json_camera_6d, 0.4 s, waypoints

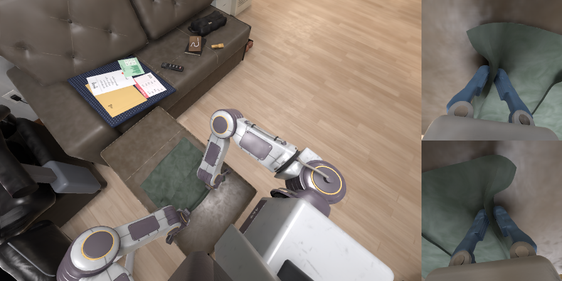R 12 222 744, 0 36 93, 74 63 -24, 5. L -128 367 687, -1 35 94, -73 -64 24, 5. Base. Camera 794, 0 -36 -93
{"right": {"position": [0.012, 0.222, 0.744], "rotation": [0.674, -0.689, 0.265, 0.739, 0.631, -0.237], "gripper": 0.005}, "left": {"position": [-0.128, 0.367, 0.687], "rotation": [-0.682, 0.682, -0.265, -0.732, -0.640, 0.235], "gripper": 0.005}, "base": [0.000, 0.000, 0.000]}

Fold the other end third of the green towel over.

{"right": {"position": [-0.007, 0.187, 0.703], "rotation": [0.678, -0.685, 0.265, 0.735, 0.636, -0.237], "gripper": 0.000}, "left": {"position": [-0.149, 0.332, 0.646], "rotation": [-0.681, 0.683, -0.264, -0.732, -0.639, 0.235], "gripper": 0.007}, "base": [0.000, 0.000, 0.000]}
